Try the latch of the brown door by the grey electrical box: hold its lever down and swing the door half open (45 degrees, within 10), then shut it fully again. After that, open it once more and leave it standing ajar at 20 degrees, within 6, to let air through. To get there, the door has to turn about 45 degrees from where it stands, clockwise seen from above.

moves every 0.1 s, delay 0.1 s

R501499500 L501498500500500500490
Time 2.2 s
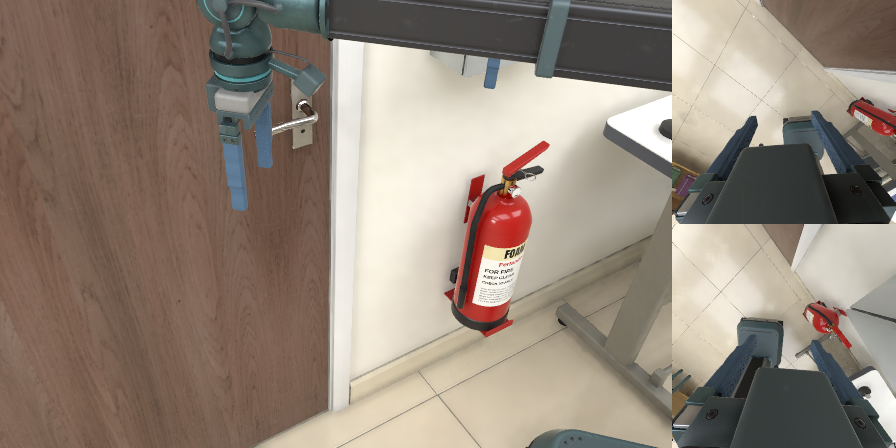C541 R565625490500600499526500596080e588562482 L475625414500600500525500597080e500562408

R499499500500500501500 L501498504501499501500
R496498501501500503500 L501498511501497502500
R492498502502501506500 L501498522503494505500
R488498504503502508500 L501497534504490507500
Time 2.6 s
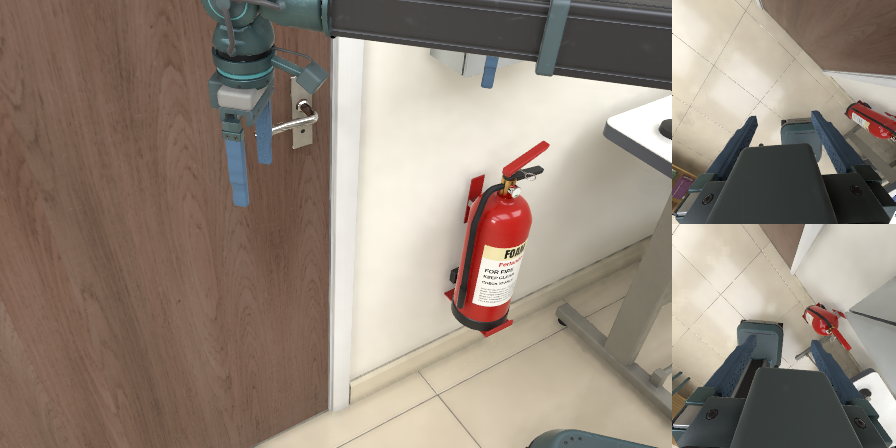C541 R564625490498600500527500596080e588562482 L475625417498600501522499598076e500562409

R485496505503502510500 L500496543505488509500
R484495506503502511500 L499495548506486511500
R483494506504502512500 L499493549507485512500
R483493506504502512500 L500492548507485512500
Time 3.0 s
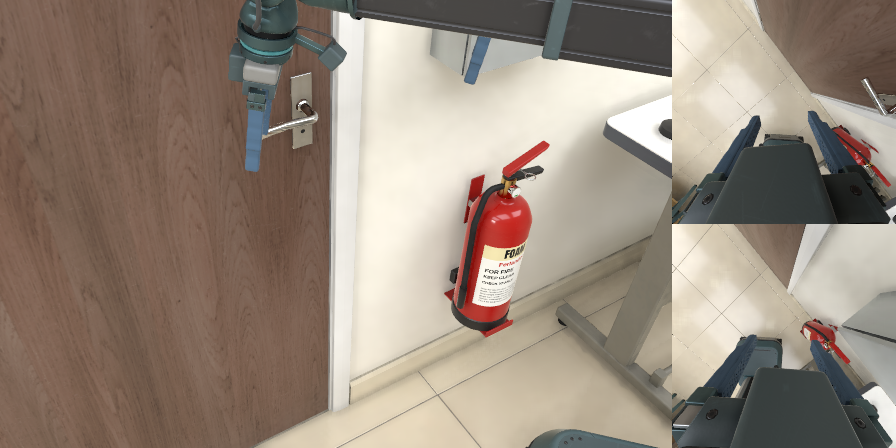C541 R557624493483598505530500596080e590562481 L474624435483598507504494600070e507562421

R483491506504502512500 L499491547507485511500
R484490507504502512500 L498490545507485511500
R485490506504502511500 L499488544507485512500
R487490505503502510500 L500487542507485512500
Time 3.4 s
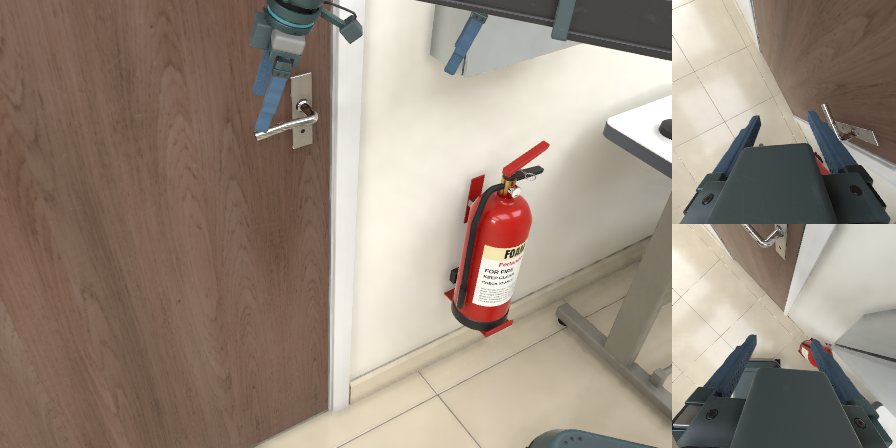C541 R549621496467594512532500595080e593562480 L473621455465593511484483597070e516562436

R490491504502502509500 L500486540507486512500
R493492503502501506500 L500485538507485512500
L501484536506485511500
R499497500501500502500 L502484534506486511500
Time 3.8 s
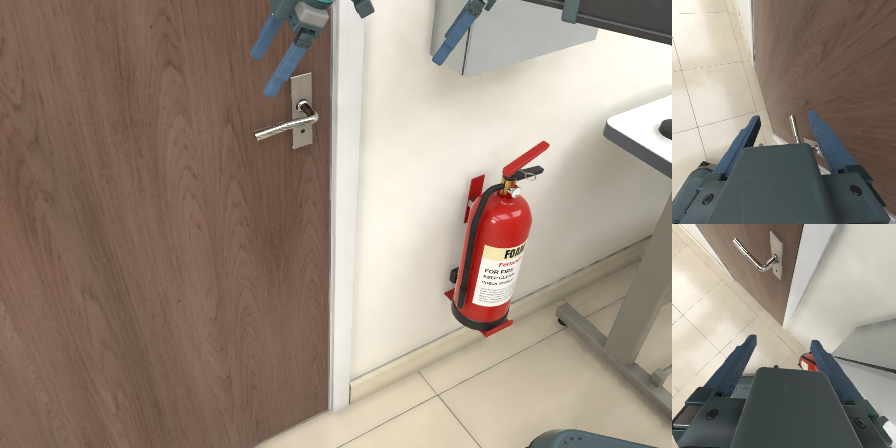C541 R545619498458590515534500594080e595562479 L473616472448585510467470590070e526562451

R500498500500500501500 L502484530506487511500
L503485525506488509500
L503488518504491507500
L502491511503494505500
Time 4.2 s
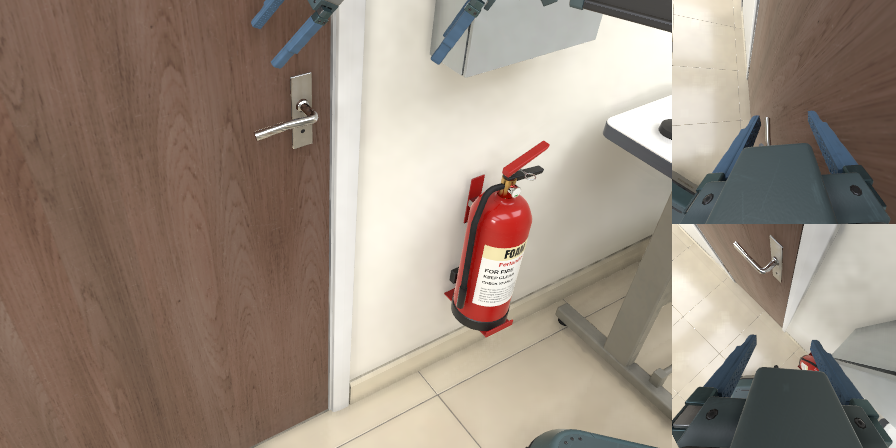C541 R545618498457589515534500594080e595562479 L474610485435576506457458580070e534562465

L502494505502497503500
hold
hold
L501498499
hold
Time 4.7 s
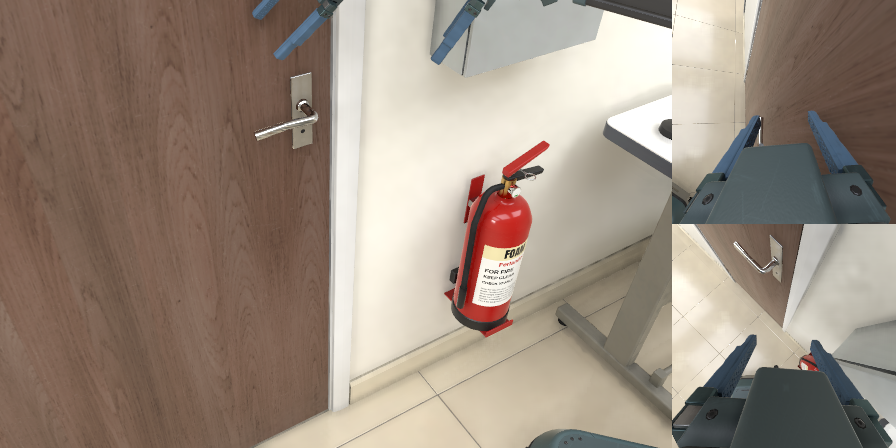C541 R545618498457589515534500594080e595562479 L474609487432574505455454577070e536562468

R502498499
R502498498 L502498498
hold
hold
hold
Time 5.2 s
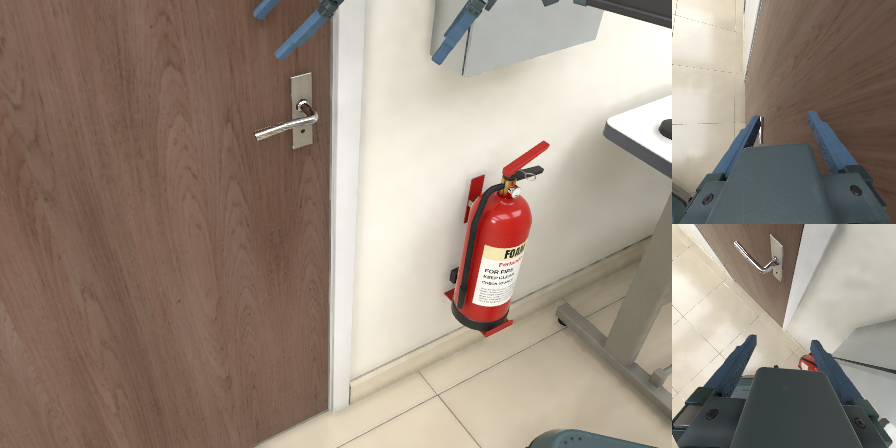C541 R545618497457589515534500594080e595562479 L474609487432574505456454577070e536562468

hold
R501501499 L501501499
R501506499e500508500 L501506499e499508501
R501512499e500514500 L501512499e499514501
R501518499e500519500 L501518499e499519501
R501523499e498522500 L501523499e498522501
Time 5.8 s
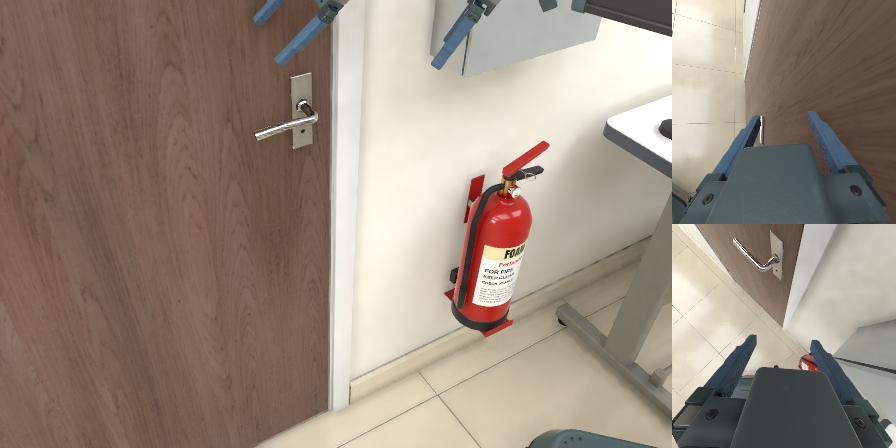C541 R545621497457589515534500594080e595565479 L474612487433574505455454577070e536565468

R501527499e496523501 L501527499e496523502
R501528499e496523501 L500527499e496523502
R501526500e498523501 L500525500e498523502
R501526500e499523500 L501525499e499523501
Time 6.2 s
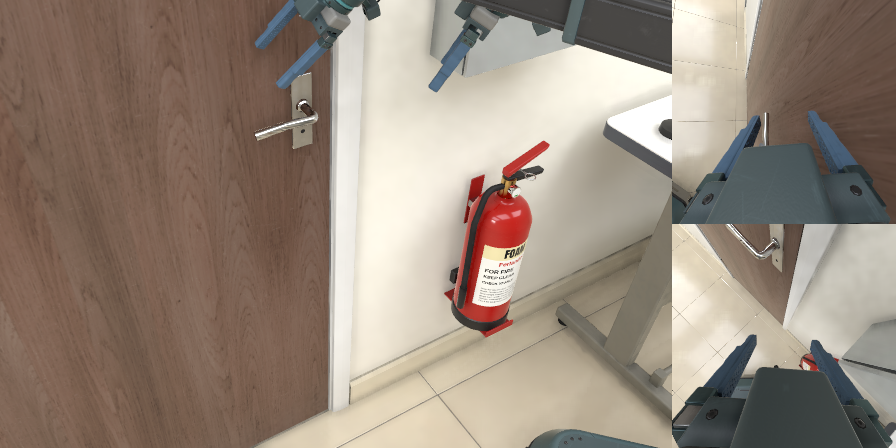C541 R545632497459590515534500594080e594575479 L474622487434575504455455577070e535575468

R501525499e499523500 L502524499e500523501
R501526499e499523500 L501525499e499523501
R501526499e499523500 L501524499e499523501
R501525499e499523500 L501524499e499523501
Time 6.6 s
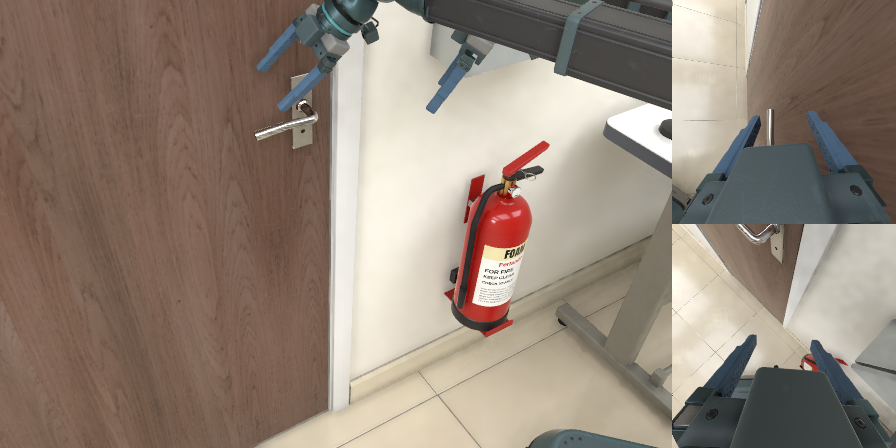C541 R545642497459590515534500594080e594585479 L474632487434575504455455577070e535585468

R501526499e499523500 L501524499e499523501
R501525499e499523500 L501523500e499523502
R500526499e499523500 L500525500e498523502
R501525499e499523500 L501524499e499523501
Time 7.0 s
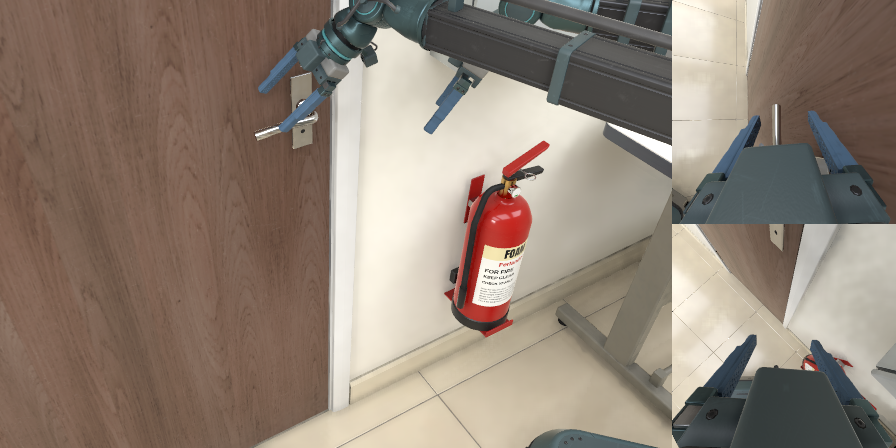C541 R545652497459590515534500594080e594595479 L474642487434575504455455577070e536595468

R501525500e499523500 L501524499e499523501
R501525500e499523500 L501524499e499523501
R501523499e500523499 L501522499e500523501
R501518499e503522498 L500517499e503522500
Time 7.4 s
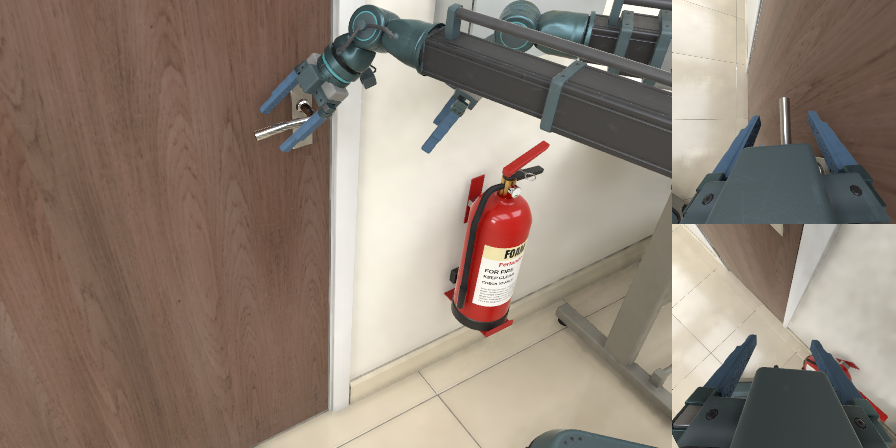C541 R545662498459590515534500594080e594605479 L474652487434575504455455577070e536605468

R501511499e503515499 L501511499e502515501
R501504499e500506499 Le501506501
hold
hold
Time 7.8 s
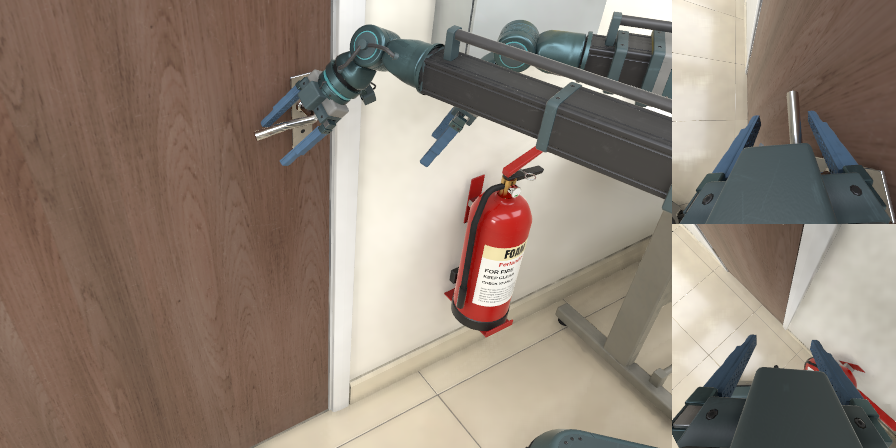C541 R545668497457589515534500594080e595612479 L474658487432574504455454577070e536612468

hold
hold
L497498502500499500462
L494498505
L494498506
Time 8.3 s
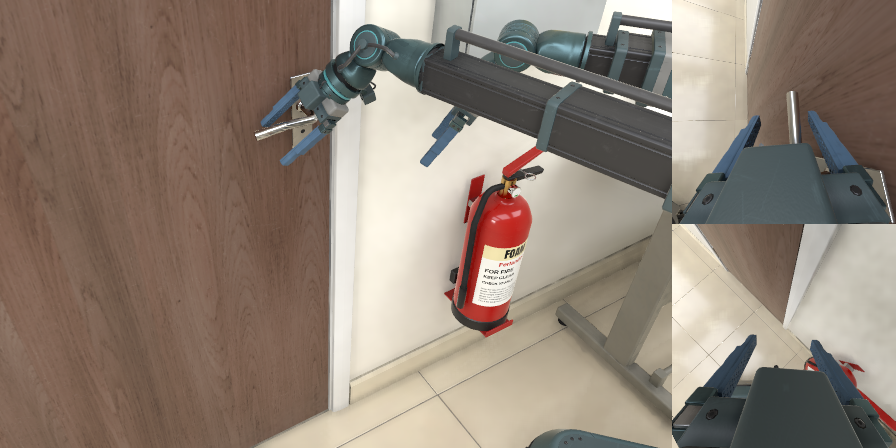C541 R545668497457589515534500594080e595611479 L474658487432574504455454577070e536611469

L495498505
hold
L499498501
L501498499500500500468
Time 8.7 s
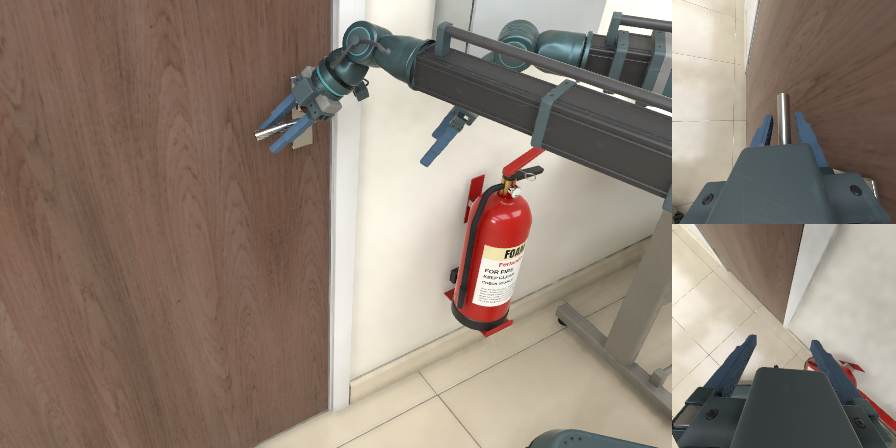C541 R545668497457589515534500594080e595611479 L471658489432574504455455577032e533611471

L501498499
hold
hold
hold
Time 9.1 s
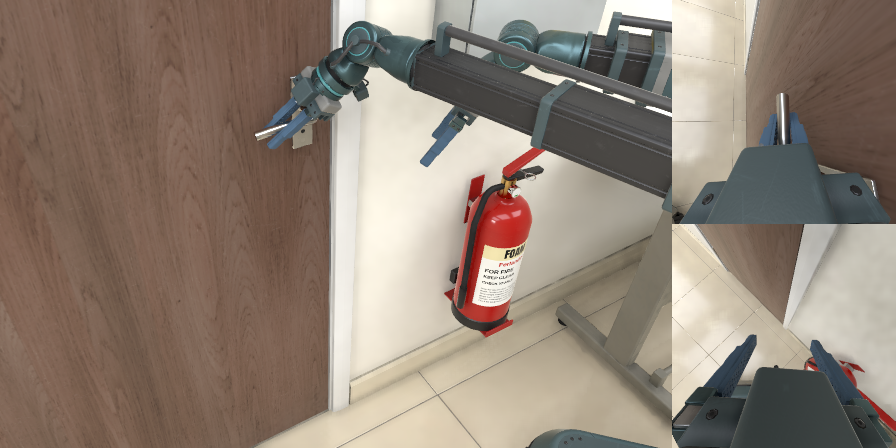C541 R545668497457589515534500594080e595611479 L471658489432573504455455577016e533611471

L501500499502499499500
L502502500504499497500
L503506500506498494500
L503509501508497492500
L504509502510497490500
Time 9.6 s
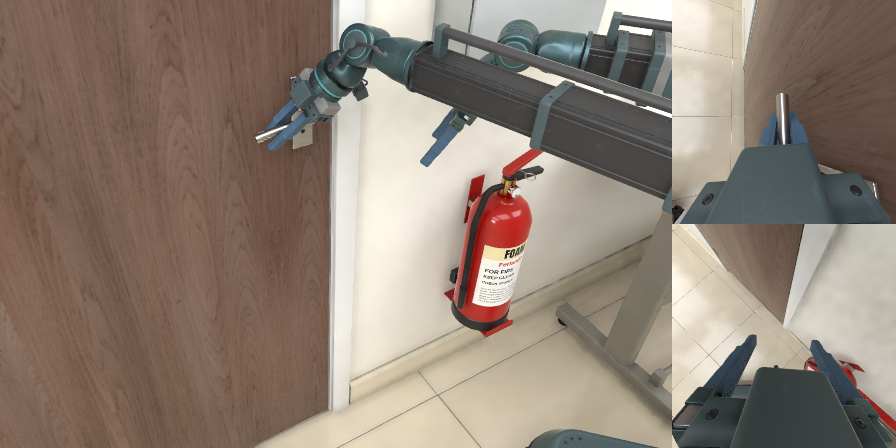C541 R545667497457589515534500594080e595611479 L471659490436576508453453575016e532611469

L505509502511497489500
L506509502510497488500
L507509503510498487500
L508509504510499485500
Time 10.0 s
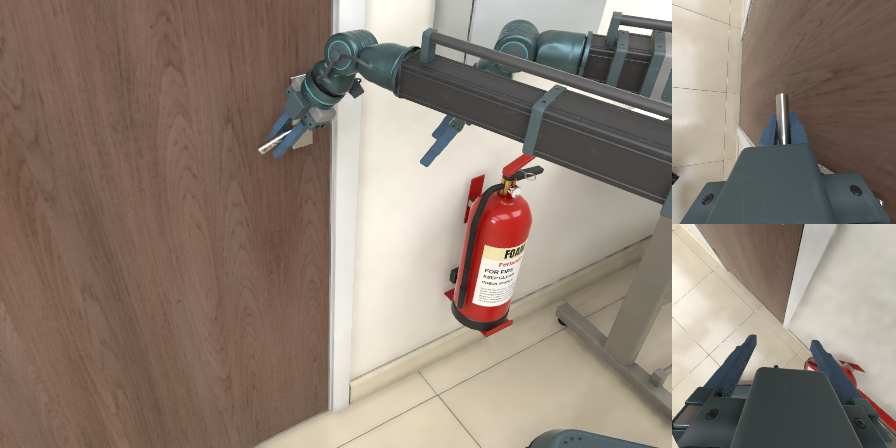C541 R545668497457589515534500594080e595611479 L473664491448583518444450567016e527611465

L508508504509501484500
L509508503506503483500
L510507501504504484500
L510505496501504488500
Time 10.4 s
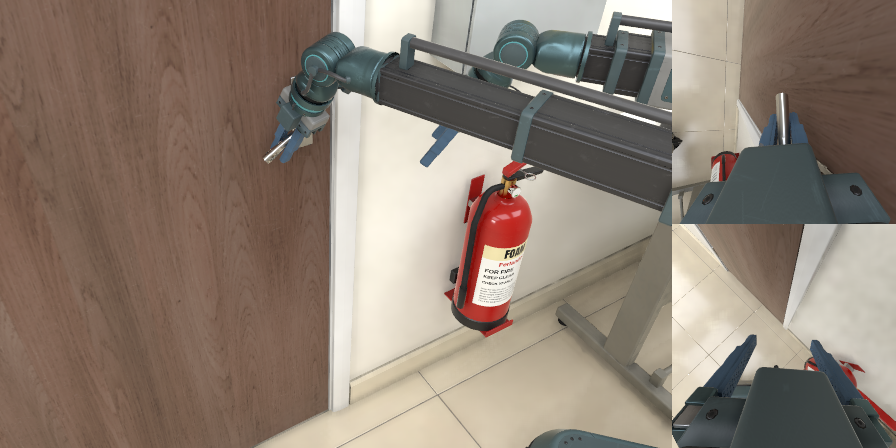C541 R545668497457589515534500594080e595611479 L476668493467590530435455562016e518611460

L510503489499504492500
L512501479499504495500
L514499471500504498500
L516499462499506499500
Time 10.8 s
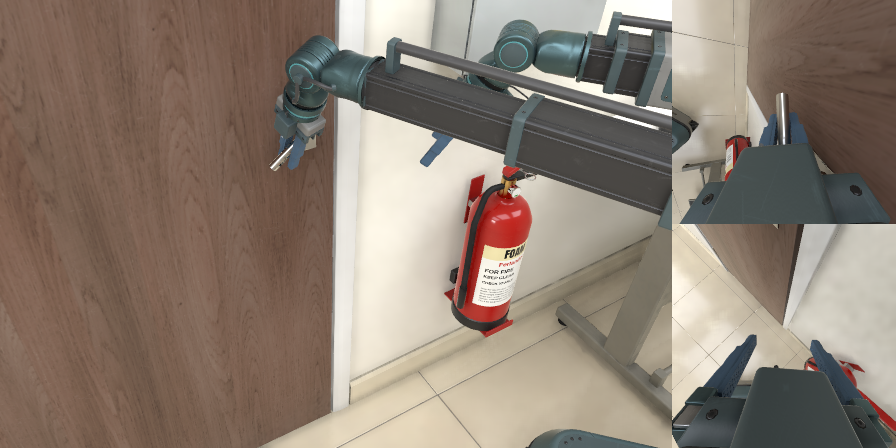C541 R545668497457589515534500594080e595611479 L480670489480592533435462566016e515611456

L517499457499506499500
L517499453499507499500
L517499450499507499500
L516499448499508499500
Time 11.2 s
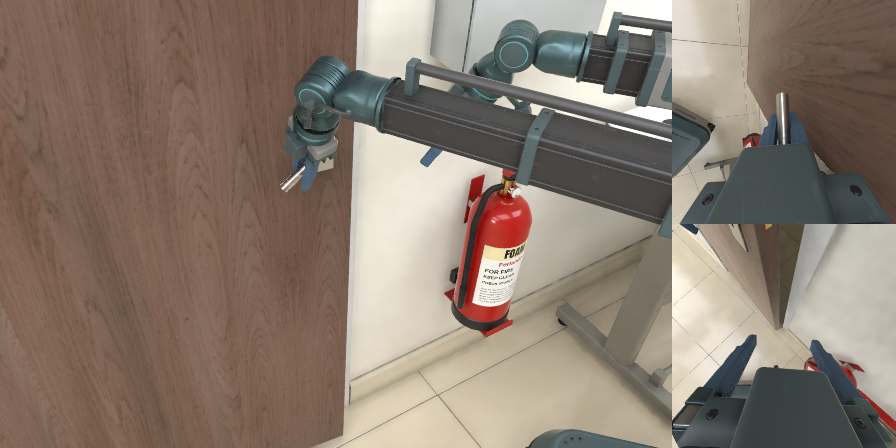C541 R545668497457589515534500594080e595611479 L487670473484592535442462572016e520611440

L514499446499508499500
L512499446499508500500
L510500445499507499500
L508500445499507499500
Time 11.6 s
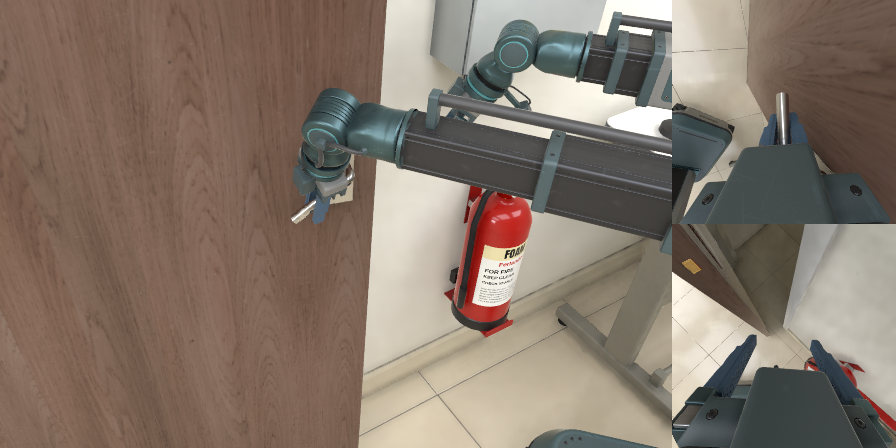C541 R545668497457589515534500594080e595611479 L493669451489592537453462580016e524611419

L507500445499508500500
L505500445499508500500
L503500445499508500500
L501500444499508500500
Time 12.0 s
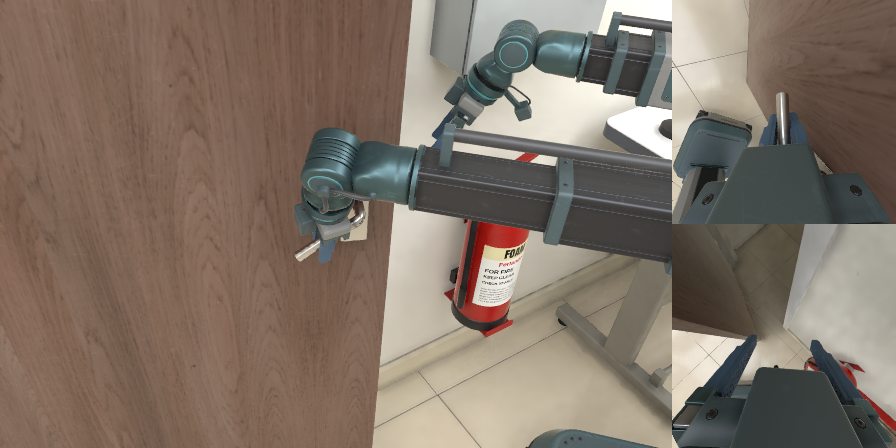C541 R545668497457589515534500594080e595611479 L496669428494592538464462585016e524611399

L499500444499507500500
L497500444498507500500
L495500445498508500500
L493500445499508500500
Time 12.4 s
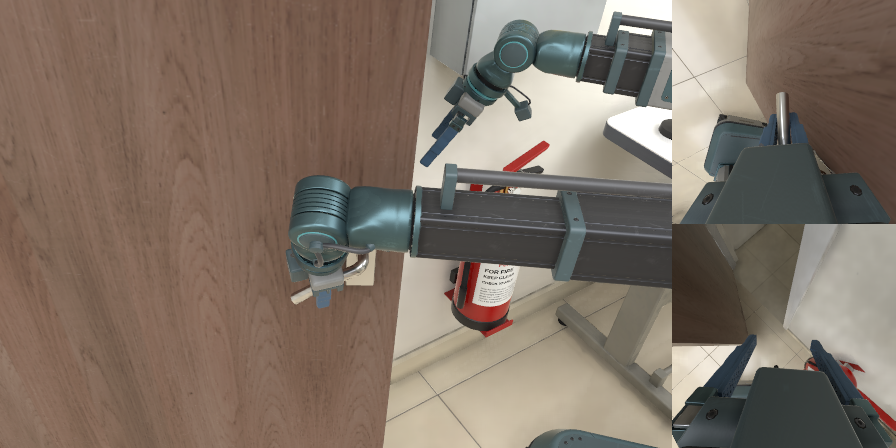C541 R545667497457589515534500594080e595611479 L496669406499592539476462589016e521611380

L492500446499507500500
L490500448498507500500
L490500451498507500500
L490500457498506500500
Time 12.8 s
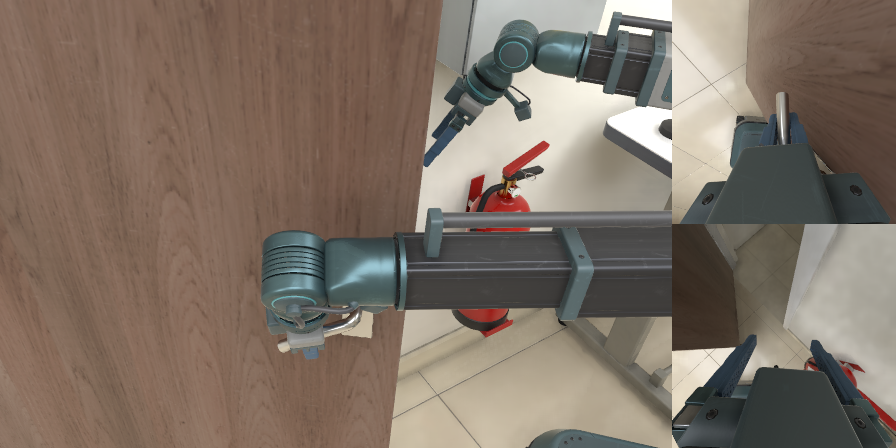C541 R545667497457589515534500594080e595611479 L493669384504592539488462592016e515611361

L490500464498504500500
L492500473499503500500
L494500481
L497500490499500500500
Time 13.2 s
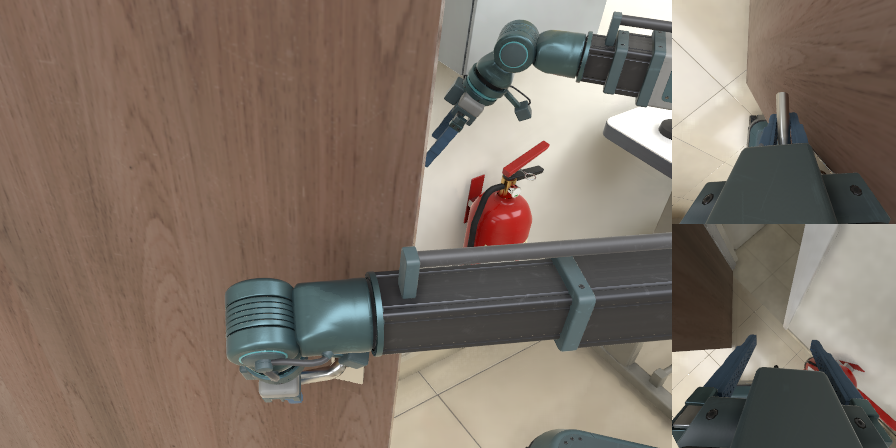C541 R545667497457589515534500594080e595611479 L489669368508592538496462593016e509611349

hold
hold
L502500505499498500500
L504500511498497500500
